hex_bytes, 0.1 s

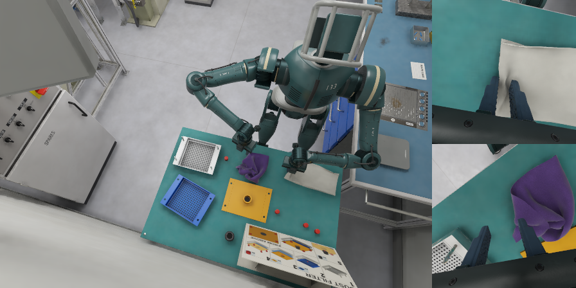R 80 1148 469, 0 100 0, 81 0 -59, 44. L 334 1237 383, 5 100 -2, 94 -6 -33, 18. Base. Camera 1251, -5 91 40, 100 5 0

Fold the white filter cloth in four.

80080080080080080099C802823802800800800FDC800800800
